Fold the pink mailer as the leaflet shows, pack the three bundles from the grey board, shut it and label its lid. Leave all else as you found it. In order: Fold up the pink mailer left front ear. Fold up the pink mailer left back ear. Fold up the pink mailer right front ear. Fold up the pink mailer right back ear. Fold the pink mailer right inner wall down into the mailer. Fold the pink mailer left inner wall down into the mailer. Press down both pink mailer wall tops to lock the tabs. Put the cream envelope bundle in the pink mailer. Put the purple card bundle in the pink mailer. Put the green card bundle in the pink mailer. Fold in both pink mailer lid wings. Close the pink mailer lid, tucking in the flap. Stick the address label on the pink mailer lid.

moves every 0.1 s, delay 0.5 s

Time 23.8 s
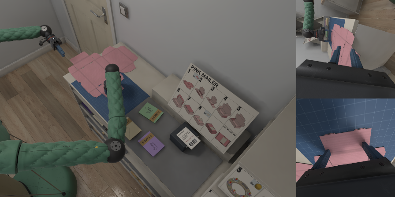C556 R438812483488599512431501427100e454756349 L348796545561542433472591530030e197753536

L517505476496500496500e517541481
L513501483e513528486
L507498491e510516493
hold
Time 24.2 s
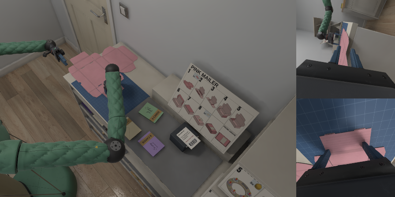C556 R438812483488599512431501427100e454756349 L350811536567505426496600504030e201776527

L500499499
hold
hold
L500498499
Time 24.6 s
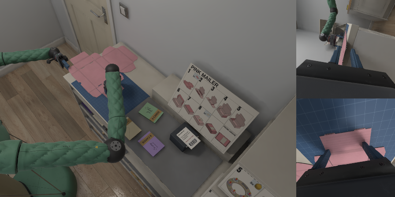C556 R438812483488599512431501427100e454756349 L355813529567500426500600500030e204787521

L500498499500500500470
hold
hold
hold
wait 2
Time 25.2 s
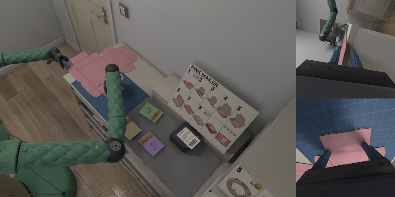C556 R438812483488599512431501427100e454756349 L355813528567500426500600500030e204789520

L500497499497500504500e506505498
L501494499491500510500e507511495
L501491499485500516500e508513494
L502488500480500521500e507506499
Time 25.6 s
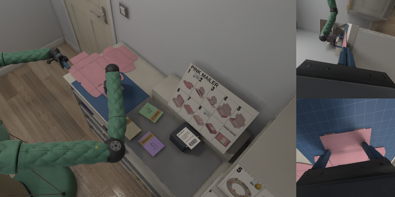C556 R438812483488599512431501427100e454756349 L355813528567500426500600500002e204789520

L504487501477500525500e509503501
L506487502476500526500e510500504
L507488503474500527500e512502503
L508489504474499527500e512501504
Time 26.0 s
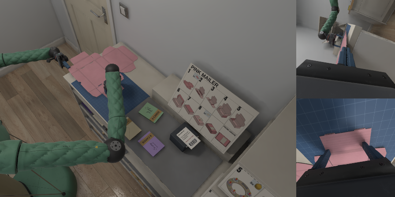C556 R438812483488599512431501427100e454756349 L356811529567500426490599491002e204790519

L509490505474499527500e514503503
L509491506475500527500e514500506
L510493506475500527500e515500505
L511494507474499527500e516502504
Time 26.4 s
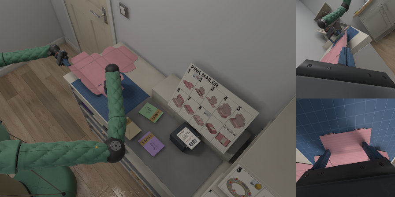C556 R438812483488599512431501427100e454756349 L358806531567500425451576457002e206790520

L511497507475499527500e517505502
L511498506475499527500e518506502
L511501506475499527500e517502504
L510502506475499526500e518504502
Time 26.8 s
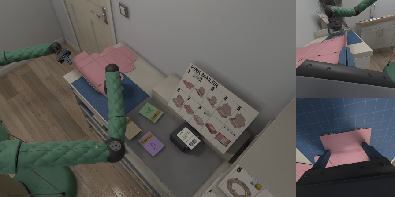C556 R438812483488599512431501427100e454756349 L361802534566500425428529436002e210789522

L509503505476500526500e517503503
L508504504478499524500e516505501
L507504502481499520500e515509498
L505503501485500515500e513505499
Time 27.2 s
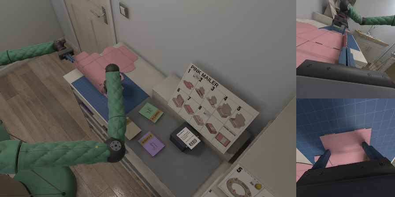C556 R438812483488599512431501427100e454756349 L366803538567500426428474435002e215790523

L503502500491500510500e510502501
L502500499496499505500
L500498497503499496500
L497495494513500485500
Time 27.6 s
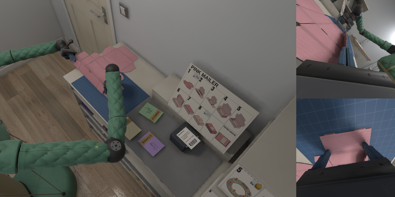C556 R438812483488599512432501427100e454756349 L369805541567500426446432451002e219791524

L494493491522500476500
L492493489527500471500
L490494488528500469500e498516486
L490496487529500469500
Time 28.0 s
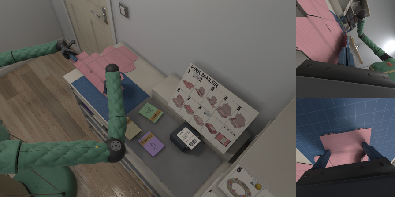C556 R438812483488599512431501427100e454756349 L369805541567500426451425456002e220791524

L491498489525500472500
L493500491520501478500
L496500493513500486500
L498500496506500493500
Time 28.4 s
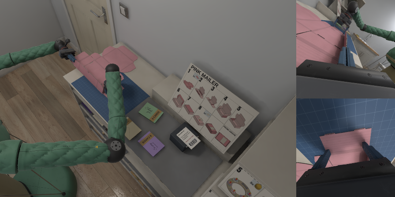C556 R438812483488599512432501427100e454756349 L366803538567500426430466437002e218796520

hold
hold
hold
L501499498500500500522
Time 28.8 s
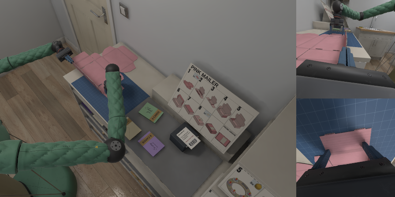C556 R438812483488599512432501427100e454756349 L362802535567500426427516434002e215802514

hold
hold
hold
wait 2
L502499500503501501500
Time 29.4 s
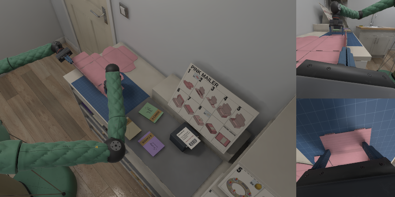C556 R438812483488599512432501427100e454756349 L362802534567500426427520434002e215803512

L511499503511505504500
L520499505518509508500
L525498505520510510500
L526498502521510510500
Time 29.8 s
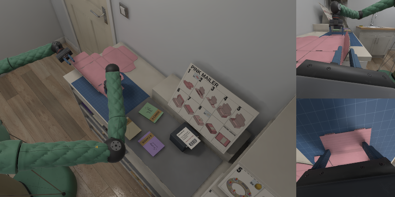C556 R438812483488599512432501427100e454756349 L362802534567500426427520434024e215803512

L527497496520510509500
L526496490516508508500
L525496483509504504500
L521497478
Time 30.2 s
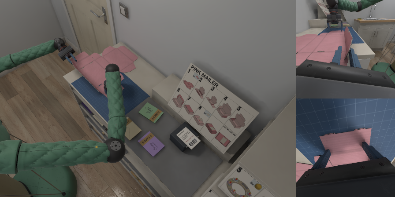C556 R438812483488599512432501427100e454756349 L367803536561515422421525443024e222798519

L516499474501499500500
L512499474
L506502475500500500500e505505497
L501505478
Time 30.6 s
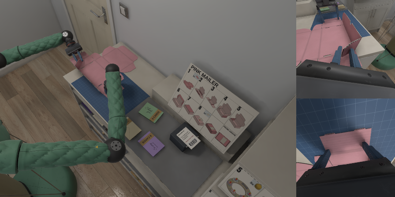C556 R438812483488599512432501427100e454756349 L379802534545544423411527463024e237789528

L498506484
L497504490
L498501495
L498497505500500499500
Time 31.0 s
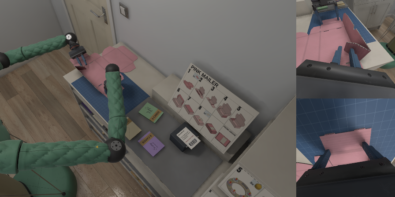C556 R438812483488599512432501427100e454756349 L386802524544547424411527465024e241790527

L493487526501500496500
L487479545503501492500
L485478554506502484500
L486481554508502476500
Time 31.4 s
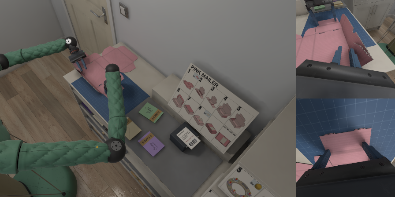C556 R438812483488599512432501427100e454756349 L386805517544547423410527465024e239792526

L489486555510503470500
L496493553511504466500
L508505547511504465500
L516515544512503464500
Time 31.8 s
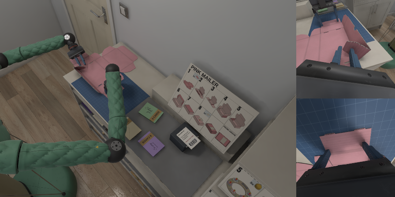C556 R438812483488599512432501427100e454756349 L382799531548545424413536467024e237789528

L521520541512503463500
L523524532511503466500
L528531511509503471500
L529531491507502480500
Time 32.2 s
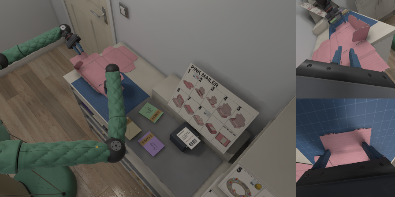C556 R438812483488599512432501427100e454756349 L379795556562529427439576479024e242794525

L526519481504501490500e532502491
L519505481e518500495
L508499489
hold
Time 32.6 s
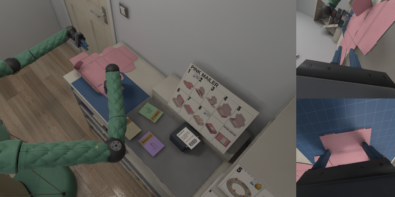C556 R438812483488599512432501427100e454756349 L388805572568505426486599495024e266798520

L500499499
hold
L500498499500499500476
hold
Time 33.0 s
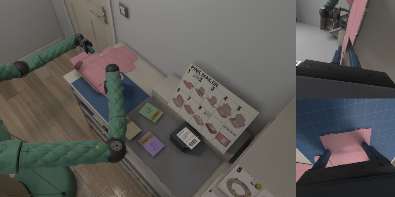C556 R438812483488599512432501427100e454756349 L397812566567499425500600499024e272801516

hold
hold
hold
hold
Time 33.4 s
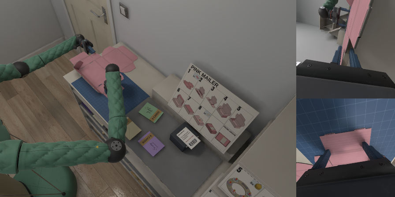C556 R438812483488599512432501427100e454756349 L397812566567500426500600499024e272801516

hold
hold
L500497498502500498500
L500495498508500492500
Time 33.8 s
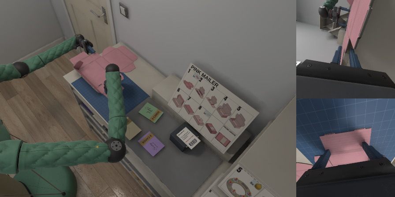C556 R438812483488599512432501427100e454756349 L397812566567500426500600499024e272801516

L500492498513500486500
L499489497518500480500
L498487496523500476500
L496487495525500474500
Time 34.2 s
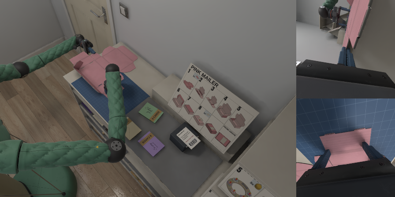C556 R438812483488599512432501427100e454756349 L397812566567500426500600500002e272801516

L495488494525500473500e504501498
L494489493525501472500e503502498
L494490492525501472500e504504496
L493492492525500473500e504505494
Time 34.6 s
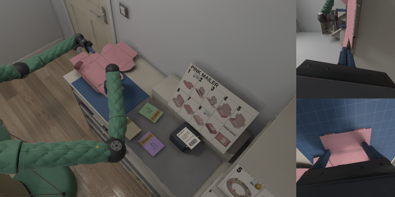C556 R438812483488599512432501427100e454756349 L397809565567500426524595522002e272803515

L492494491526500473500e503506493
L492495490525500473500e503507492
L492497490525500473500e503507492
L492499490525500473500e503507492
